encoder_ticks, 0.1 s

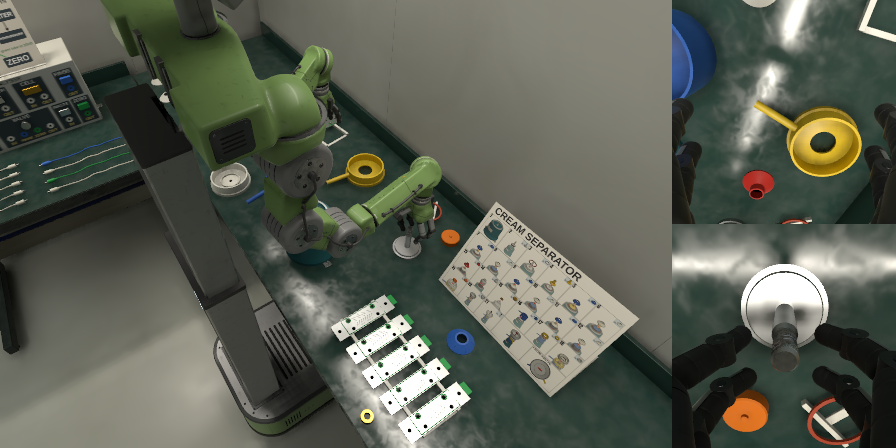R joints -5 -7 38 69 137 124 51, 480 -165 856, -1 0 -100, -1 100 0, 45, tips 18 -31 147, 18 30 147, -18 30 147, -18 -30 147. L joints 15 -18 58 79 105 165 -70, 438 291 984, 0 0 -100, 94 34 0, 126, tips 18 74 147, 18 -74 147, -18 -74 147, -18 74 147. Torso joints 802. Base. Camera -177 -747 1919, 34 54 -77, 83 -56 -2
1995,1965,2476,2833,3606,3455,2629,45,18,-31,147,18,30,147,-18,30,147,-18,-30,147,2217,1839,2706,2947,3243,3926,1252,126,18,74,147,18,-74,147,-18,-74,147,-18,74,147,802,0,0,2048

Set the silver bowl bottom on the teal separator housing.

1994,1974,2453,2828,3626,3423,2650,45,18,-31,147,18,30,147,-18,30,147,-18,-30,147,2217,1840,2706,2946,3243,3926,1252,126,18,74,147,18,-74,147,-18,-74,147,-18,74,147,802,0,0,2048
